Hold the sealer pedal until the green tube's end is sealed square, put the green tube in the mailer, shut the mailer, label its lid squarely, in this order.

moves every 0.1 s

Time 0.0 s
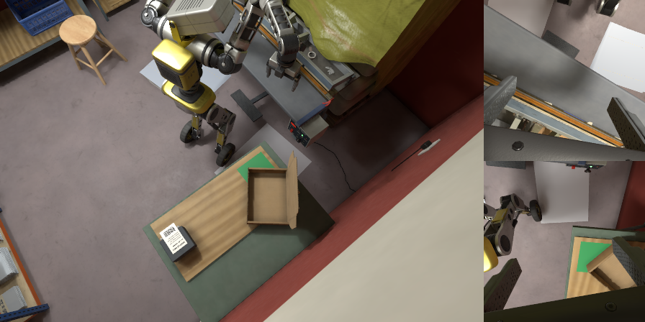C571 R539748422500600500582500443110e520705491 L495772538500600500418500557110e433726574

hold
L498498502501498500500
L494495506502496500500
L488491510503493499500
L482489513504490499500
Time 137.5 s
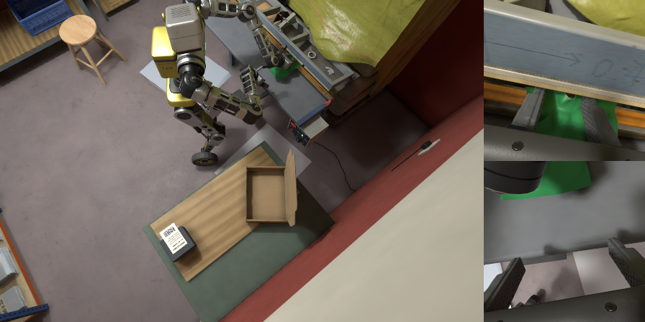C571 R529855500542584535565500424100e510792411 L580861544570548553560501420048e507789559

hold
hold
hold
hold
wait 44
L500501500499500500508
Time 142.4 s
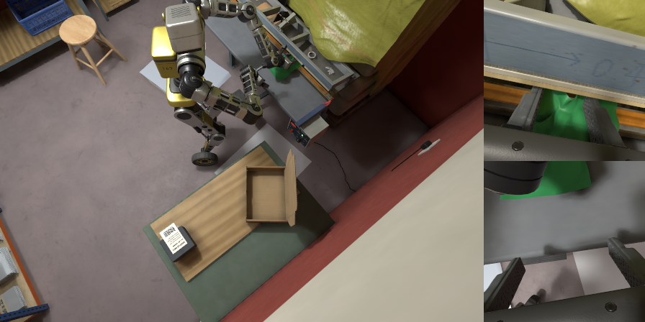C571 R529855500542584535565500424100e510792411 L580861544570548553560501420048e507789559

hold
L500501501500500501500
L500501501
L500501501500500500508
hold
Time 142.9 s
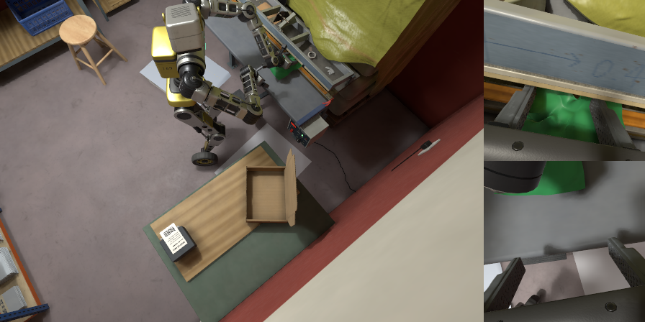C571 R529855500542584535565500424100e510792411 L580861544570548552560500420064e506789559

L500502500500500500508
hold
L500502500500500501508
hold
hold
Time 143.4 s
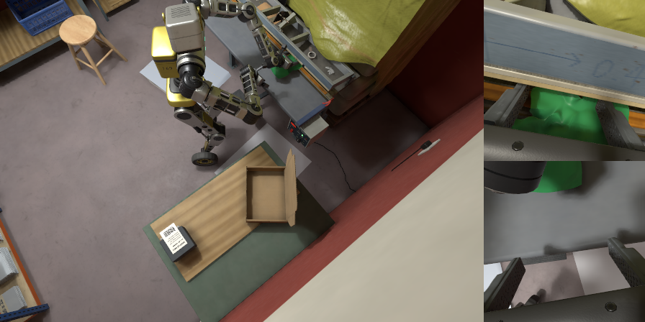C571 R529855500542584535565499424100e510792411 L580861545570548553560500420080e506789559

hold
hold
L499500500
L498498499
L496496498
L495494497
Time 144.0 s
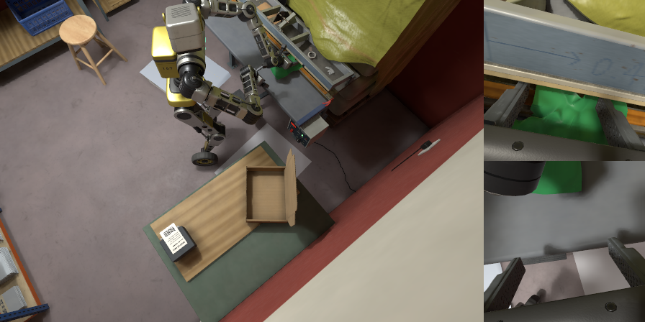C571 R529856500542584535565500424100e510792411 L579861544570549552560500420080e507788560

L493493496
L491493495
L490494495
L490495495500500500504
L491494495
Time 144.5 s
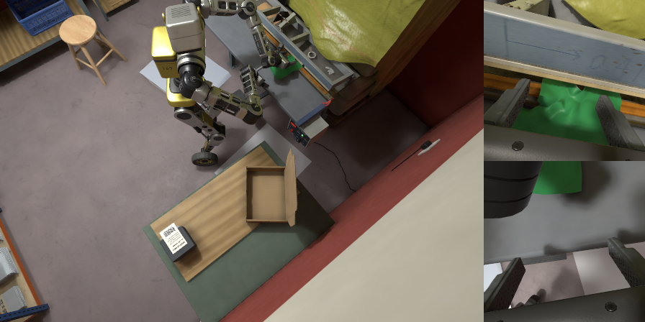C571 R529855500542584535565500424100e510792411 L575857542570549552560500420080e507786562

L491493495500499500506
L491494495499499501500
L490495495499500501507
L490495495499500501500
L490494495499500502506
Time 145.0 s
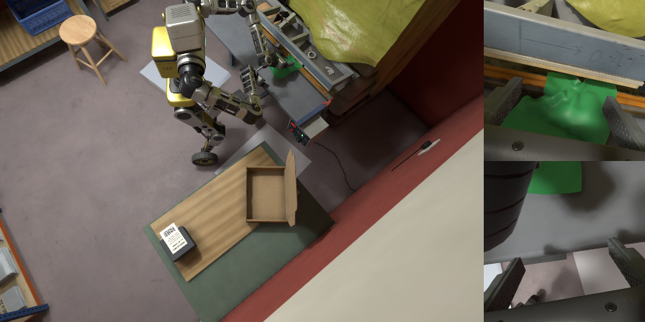C571 R529856500542584535565500424100e510792411 L569854539569550552560500420097e507784564

L491493495
L491492495499499501505
L492494495499499501500
L494495496
L495497498500500501500
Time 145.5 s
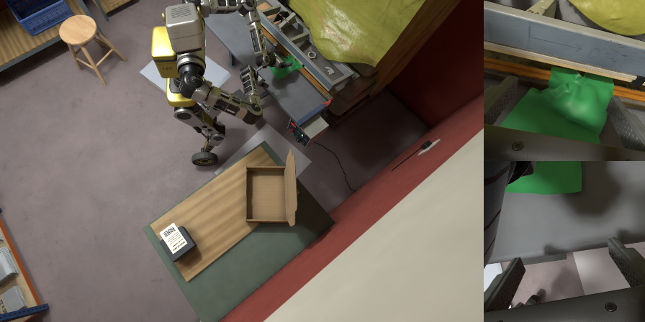C571 R529856500542584535565500424100e510792411 L565851536567553552561500421108e507783565

L497498499
L498499499
hold
hold
hold
L502501500
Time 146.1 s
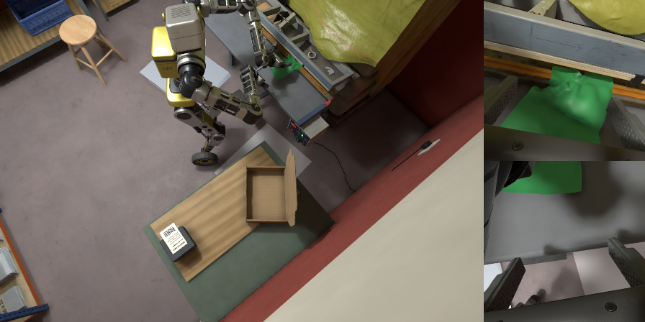C571 R529856500542584535565500424100e510792411 L564850536567553552561501421108e507782565

L504502500500500500489
L505503499
L506503499500500499481
L507503499
L508503499500500499489
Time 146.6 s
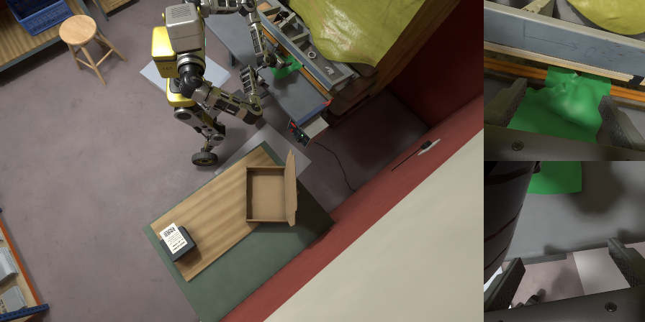C571 R529856500542584535565500424100e510792411 L567851535567553552561500421087e507783563

L508502498
L508502498501501499489
L509503499
L509503500500500500490
L508503499500500499500
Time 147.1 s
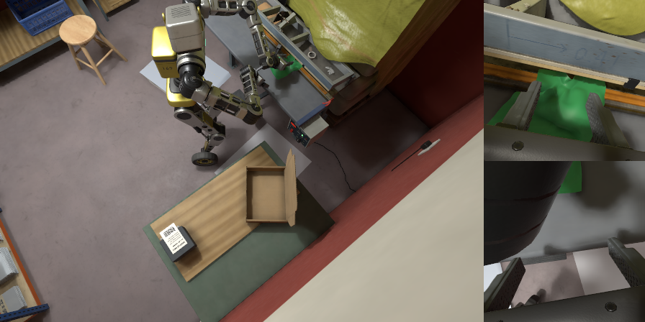C571 R529856500542584535565500424100e510792411 L571853535568551552560500420055e508785561

L508503498500500499489
L508503499
L508503501
L507504502e501499495
L507504503
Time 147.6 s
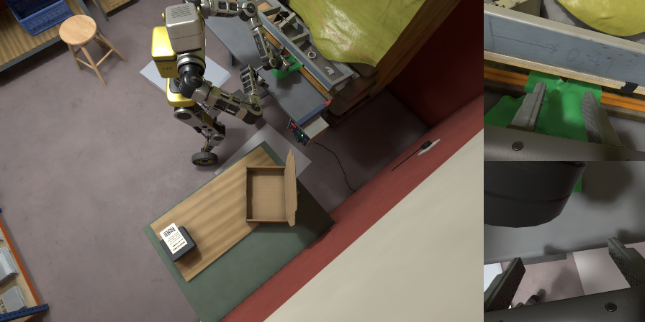C571 R529855500542584535565499424100e510792411 L575855535569551552561500420044e508786558

L507503504
L506504504
L506504504
L507505504
L507505505
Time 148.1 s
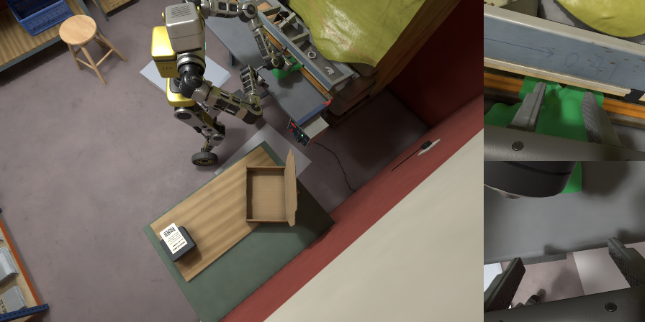C571 R529856500542584535565500424100e510792411 L579857537569551552561500420044e508787557

L506505505
L506504504
L507504504
L506504503
L504504502
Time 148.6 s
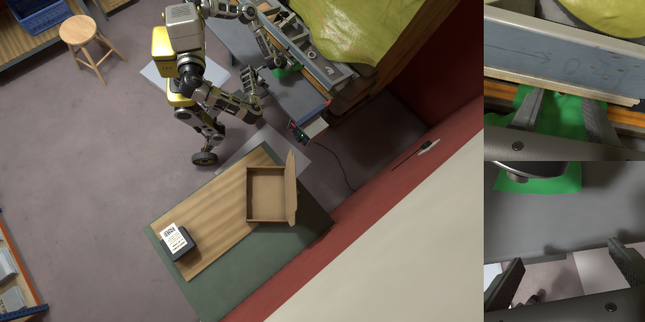C571 R529856500542584535565500424100e510792411 L583859539569551552561500420044e507788555

L503503502
hold
L500501501
L500501500
hold
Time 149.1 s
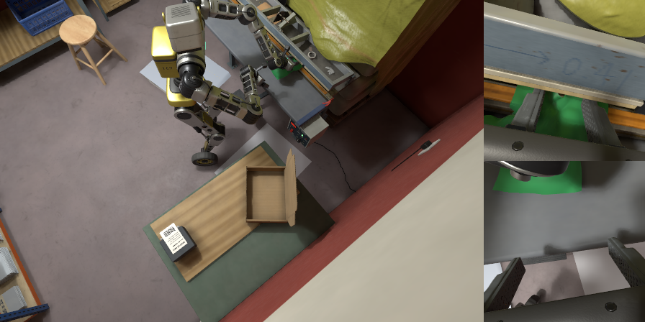C571 R529856500542584535565500424100e510792411 L583860540569551552560500420044e507789555

hold
hold
L499504499501501499500
L499508499
L499510499
L499510500500500500500
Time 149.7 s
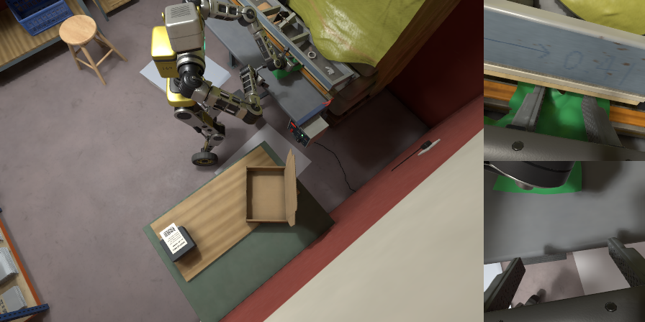C571 R529855500542584535565499424100e510792411 L583861540570549552560500420044e507790553

hold
hold
L499509500
hold
hold
L499508500
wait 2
L499508500498500502505
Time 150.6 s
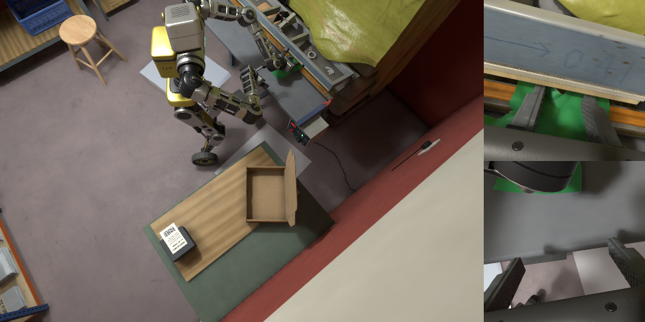C571 R528855500542584535565499424100e510792411 L583861540570547553560500420044e507791553

L498508502
L496508503499500502505
L495508505
L495508505498500502505
L495508505
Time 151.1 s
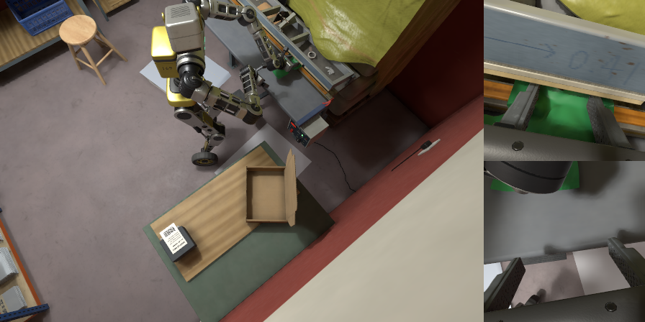C571 R529855500542584535565500424100e510792411 L582861540571548552560500420057e507790555

L496508505499500502505
L496508505
L495508506499499502505
L495508506
L495508505499499502505
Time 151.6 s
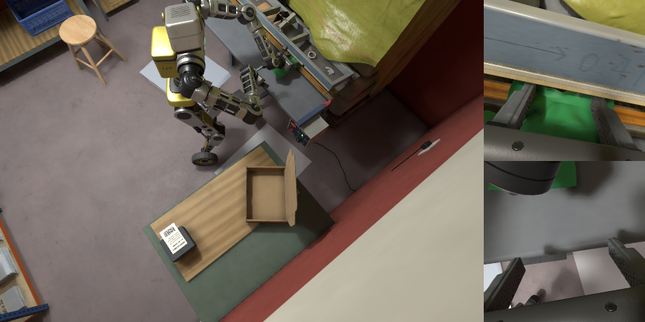C571 R529855500542584535565500424100e510792411 L581861542570548552560500420066e506790557

L495508505
L495508506499500502505
L495508506
L495508505499500502506
L495508505
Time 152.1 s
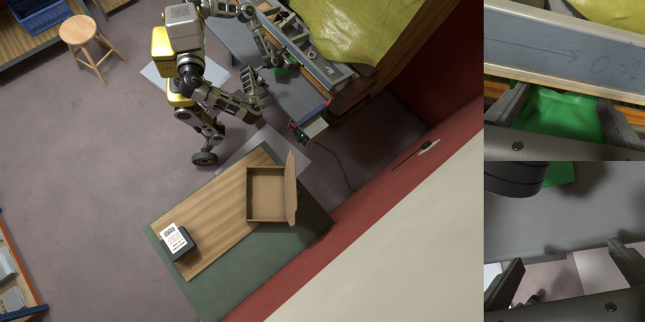C571 R529855500542584535565500424100e510792411 L580861544571548552559500420080e506790559

L495508505498499502505
L495508506
L495508505499500502505
L495508505
L496508504
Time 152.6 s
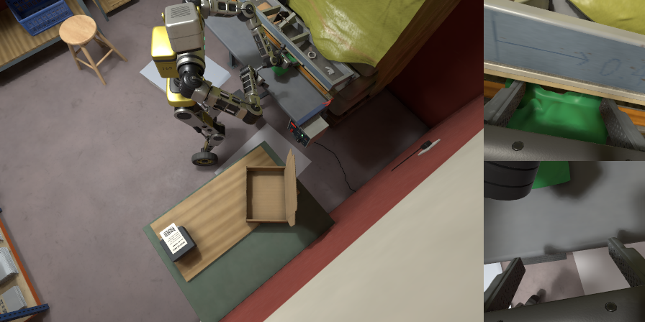C571 R529855500542584535565500424100e510792411 L579861545571548552559500420089e506789561

L497508503
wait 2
L497506502
L496504501
L495500500
L493497498
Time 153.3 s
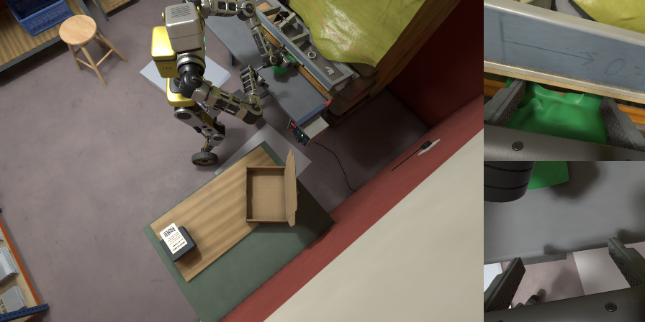C571 R529856500542584535565500424100e510792411 L577861546570549552559500420089e505789562

L492494496
L491492494
L490493494
L490494494500499500505
L490493493
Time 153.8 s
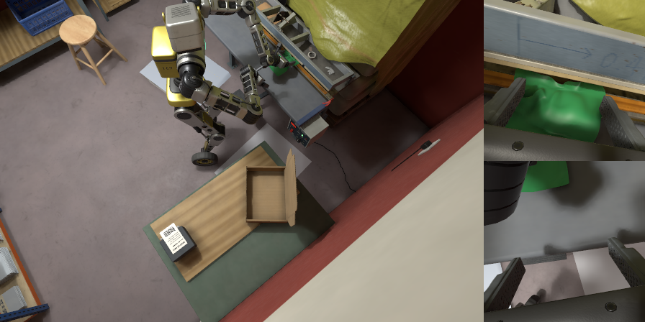C571 R529855500542584535565500424100e510792411 L572858543570549552560500420089e506787564

L490493493499500501510
L490493493499500502500
L490493494499499502515
L491492493499499501500
L491493493498499501504
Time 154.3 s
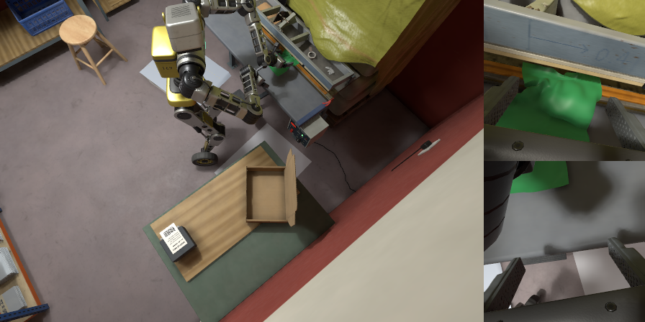C571 R529855500542584535565500424100e510792411 L567854539568552552560500420104e506784566

L492494494499500502500
L493496496499500502500
L495497497
L496498498
hold
